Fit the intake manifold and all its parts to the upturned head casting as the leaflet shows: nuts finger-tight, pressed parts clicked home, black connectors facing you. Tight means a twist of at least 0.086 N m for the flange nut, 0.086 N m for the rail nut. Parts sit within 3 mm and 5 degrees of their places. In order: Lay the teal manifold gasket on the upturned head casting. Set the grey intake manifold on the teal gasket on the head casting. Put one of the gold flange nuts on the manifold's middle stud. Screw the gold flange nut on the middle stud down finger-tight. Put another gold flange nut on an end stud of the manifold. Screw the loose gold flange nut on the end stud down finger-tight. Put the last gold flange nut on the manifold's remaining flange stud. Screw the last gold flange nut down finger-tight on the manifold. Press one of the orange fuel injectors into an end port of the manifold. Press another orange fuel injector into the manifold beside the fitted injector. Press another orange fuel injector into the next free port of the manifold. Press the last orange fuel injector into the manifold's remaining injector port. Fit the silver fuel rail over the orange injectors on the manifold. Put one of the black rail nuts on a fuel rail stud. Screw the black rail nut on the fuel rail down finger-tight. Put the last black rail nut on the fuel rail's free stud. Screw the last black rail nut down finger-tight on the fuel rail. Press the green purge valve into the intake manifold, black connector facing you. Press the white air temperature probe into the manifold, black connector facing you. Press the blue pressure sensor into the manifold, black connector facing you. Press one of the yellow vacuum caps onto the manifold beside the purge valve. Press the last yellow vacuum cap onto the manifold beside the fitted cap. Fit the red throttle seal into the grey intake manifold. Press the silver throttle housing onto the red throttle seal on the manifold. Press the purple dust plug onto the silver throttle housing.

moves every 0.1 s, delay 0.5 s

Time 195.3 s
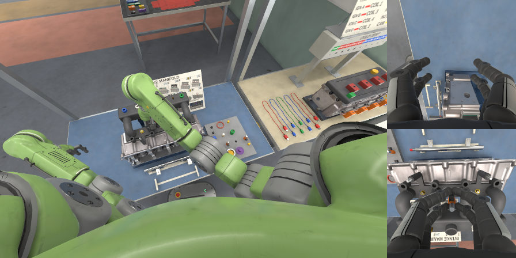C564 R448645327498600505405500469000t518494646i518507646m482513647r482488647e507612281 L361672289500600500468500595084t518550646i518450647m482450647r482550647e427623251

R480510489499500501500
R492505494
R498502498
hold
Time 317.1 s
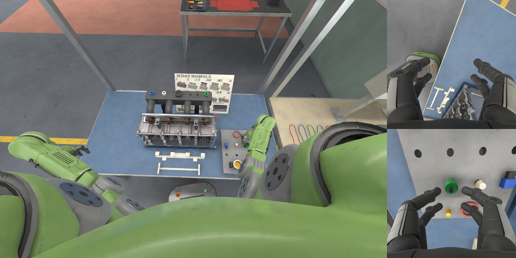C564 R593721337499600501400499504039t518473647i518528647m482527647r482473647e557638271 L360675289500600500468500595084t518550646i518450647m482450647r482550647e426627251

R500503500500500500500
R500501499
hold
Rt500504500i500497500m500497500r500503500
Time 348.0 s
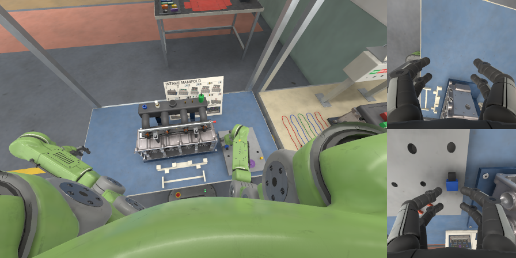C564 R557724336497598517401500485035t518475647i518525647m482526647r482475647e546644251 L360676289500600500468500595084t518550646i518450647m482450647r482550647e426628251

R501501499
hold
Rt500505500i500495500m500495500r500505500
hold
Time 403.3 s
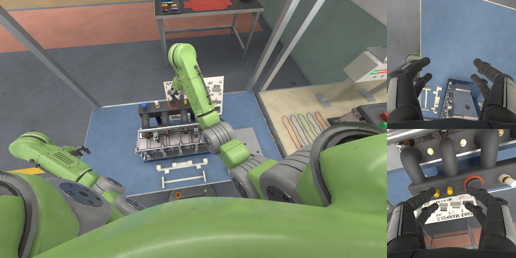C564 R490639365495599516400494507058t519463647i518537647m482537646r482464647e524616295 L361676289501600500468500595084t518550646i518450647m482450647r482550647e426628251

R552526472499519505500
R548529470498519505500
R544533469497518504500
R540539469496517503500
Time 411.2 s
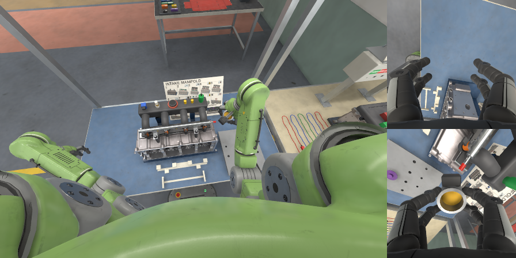C564 R541646344492596527428476565037t520474645i518527646m482526645r482475645e546633265 L360676289500600500468500595084t518550646i518450647m482450647r482550647e426628251

R441495518495479495500i501455476m501458478r501542478
R440505515493479494500i501455476m501458478r501542478
R439513513492479494500i501455476m501458478r501542478
R441516510491480496500i501455476m501458478r501542478
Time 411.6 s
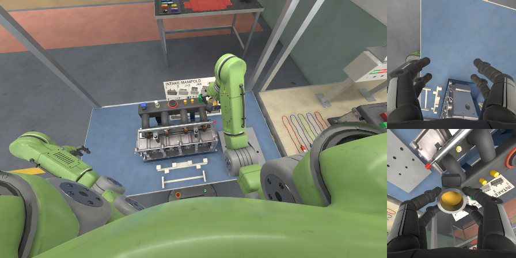C564 R520636356493596525411482542037t519474645i518527646m482526645r482475645e540621280 L360676289500600500468500595084t518550646i518450647m482450647r482550647e426628251

R447516507491483497500i501455476m501458478r501542478
R461512503493487498500i501455476m501458478r501542478
R476507501496492500500i501455476m501458478r501542478
R490503499498496501500i501455476m502458478r502542478
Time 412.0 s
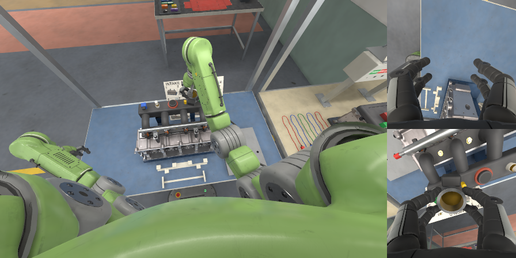C564 R492634364496599514401495510037t519474645i518527646m482526645r482475645e523609297 L361676289500600500468500595084t518550646i518450647m482450647r482550647e426628251

R498501499i502455476m502458479r502542479
R501499499i502455476m502458479r502542479
Ri502455476m502458478r502542478
Ri502455476m502458478r502542478
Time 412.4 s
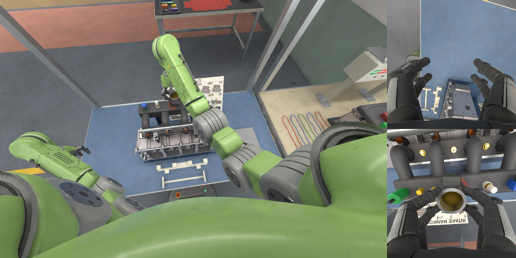C564 R474640366500600501401500490037t519474645i518527646m482526645r482475645e513604304 L361676289500600500468500595084t518550646i518450647m482450647r482550647e427628250

Ri502455476m502458479r502542479
Ri502455476m502458479r502542479
Ri502455476m502458479r502542479
Ri502455476m502458479r502542479
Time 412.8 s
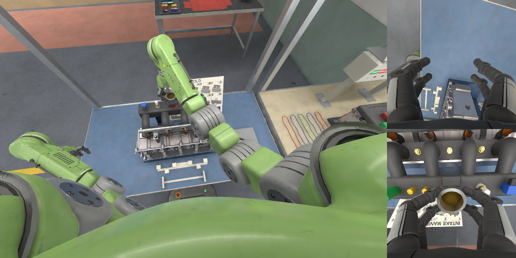C564 R470641367500600499401500486037t519474645i518527646m482526645r482475645e511603306 L361676289500600500468500595084t518550646i518450647m482450647r482550647e426628250

Ri502455476m502458479r502542479
Ri502455476m502458479r502541479
Ri502455476m502458479r502541479
R502500499501500499500i502455476m502458479r502541479
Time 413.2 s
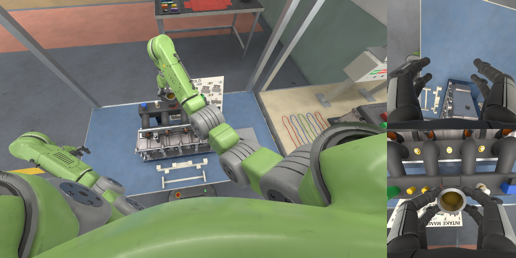C564 R470641367500600499401499486037t519474645i518527646m482526645r482475645e511603306 L361676289501600500468500595084t518550646i518450647m482450647r482550647e426628250

R503502498i502455476m502458479r502541479
R503505497501499499500i502455476m502458479r502541479
R502508498i502455476m502458479r502541479e501503499
R502510499i502455476m502458479r502541479e501503500
R501510499i502455476m502458479r502541479e501504499
R501510499i502455476m502458479r502541479e501505499
R502509499i502455476m502458479r502541479
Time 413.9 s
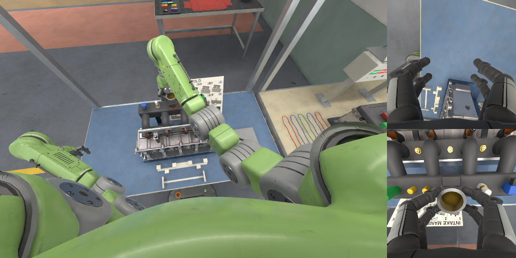C564 R471643367501600500401501486037t519474645i518527646m482526645r482475645e511604305 L361676289501600500468500595084t518550646i518450647m482450647r482550647e426628250

R502511498i502456477m502459479r502542479
R502514498i502456477m502458479r502542479
Ri500457478r500542478
hold
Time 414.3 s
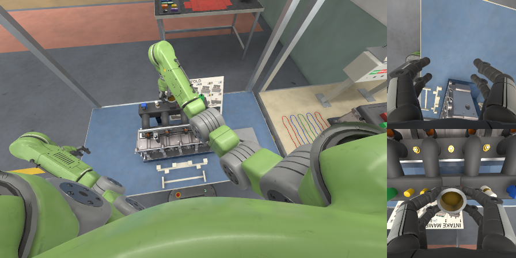C564 R471647367501600501401501485037t519474645i518527646m482526645r482475645e512606304 L361676289500600500468500595084t518550646i518450647m482450647r482550647e426628251

R502511498
R502509498
R502505498
R502501498
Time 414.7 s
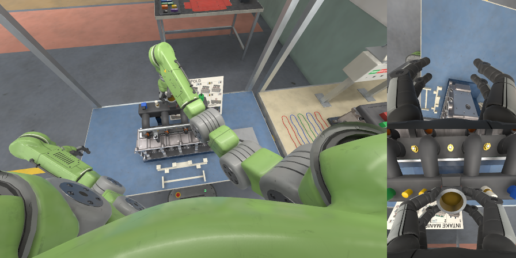C564 R470647368500600502401501485037t519474645i518527645m482525645r482475645e511606306 L361676290500600500467500595084t518550646i518450647m482450647r482550647e426628252

R502498498
R502497498
R502496498
hold
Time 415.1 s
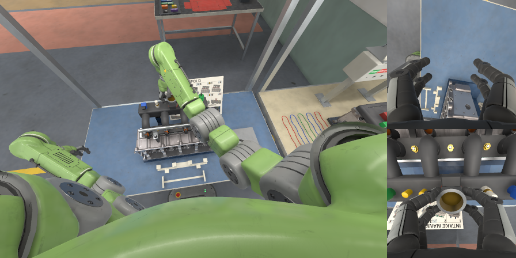C564 R470647368501600501401501485037t519474645i518527645m482525645r482475645e511606306 L360676290500600500468500595084t518550646i518450647m482450647r482550647e426628252

hold
R502498498
hold
hold
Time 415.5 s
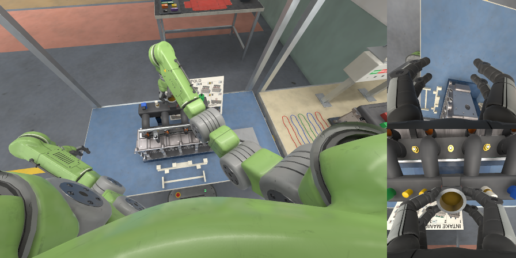C564 R471647366501600500401501485037t519474645i518527645m482525645r482475645e512605304 L361676289501600500468500595084t518550646i518450647m482450647r482550647e426628250

hold
Rt499520493i500470489m500471489r500530488
Rt500505499i500492499m500492499r500508499
Rt500499500i500501500m500501500r500499500
R502499498t500499500
Rt500499499i500500499m500501499r500499499
Rt500498500i500501500m500501500r500498500
Rt499494500i500505500m500506500r500493500
Rt499492501i500506501m500507501r500492501
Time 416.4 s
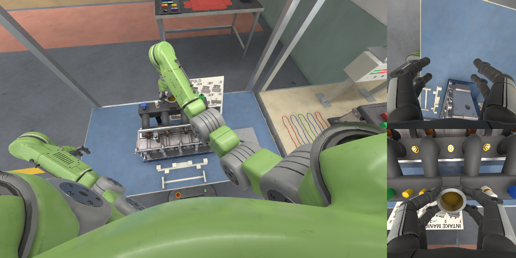C564 R471647366501600501401501485039t520474646i518528646m482526646r482474646e512606304 L361676289501600500468500595084t518550646i518450647m482450647r482550647e427628250

Rt499495501m500507501
Ri500502500m500503500r500497500
R501498499
R501493499i500499500m500499500
